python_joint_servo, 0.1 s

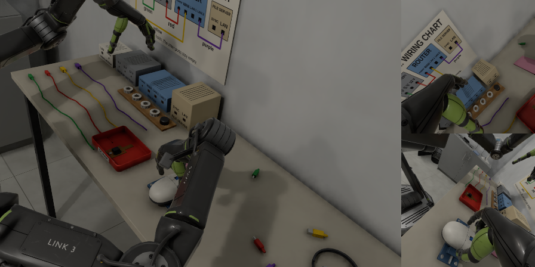R joints 82 45 -71 93 -65 81 125, 457 -139 59, 1 1 -100, -20 98 1, 42, tips 17 7 124, 16 84 125, 6 45 63, -10 43 56, -22 42 51. L joints 88 40 -42 105 65 -115 47, 484 216 239, 0 0 -100, -100 0 0, 96, tips 15 12 123, 21 -106 124, 4 -106 125, -13 -107 122, -28 -104 102. Torso joints 279. Base. Camera 153 -697 685, 44 67 -60, 87 -47 12
right.servo_j([1.431, 0.789, -1.243, 1.618, -1.138, 1.410, 2.189])
right.gripper.move(0.042)
right.move_thumb(0.017, 0.007, 0.124)
right.move_index(0.016, 0.084, 0.125)
right.move_middle(0.006, 0.045, 0.063)
right.move_ring(-0.010, 0.043, 0.056)
right.move_little(-0.022, 0.042, 0.051)
left.servo_j([1.539, 0.704, -0.727, 1.840, 1.140, -2.013, 0.819])
left.gripper.move(0.096)
left.move_thumb(0.015, 0.012, 0.123)
left.move_index(0.021, -0.106, 0.124)
left.move_middle(0.004, -0.106, 0.125)
left.move_ring(-0.013, -0.107, 0.122)
left.move_little(-0.028, -0.104, 0.102)
torso.move(0.279)
base.move(0.000, 0.000, 0.000)

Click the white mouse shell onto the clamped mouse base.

right.servo_j([1.492, 0.798, -1.215, 1.633, -1.097, 1.464, 2.240])
right.gripper.move(0.047)
right.move_thumb(0.016, 0.005, 0.124)
right.move_index(0.016, 0.088, 0.125)
right.move_middle(0.006, 0.045, 0.069)
right.move_ring(-0.010, 0.041, 0.062)
right.move_little(-0.021, 0.040, 0.055)
left.servo_j([1.539, 0.705, -0.727, 1.841, 1.140, -2.013, 0.820])
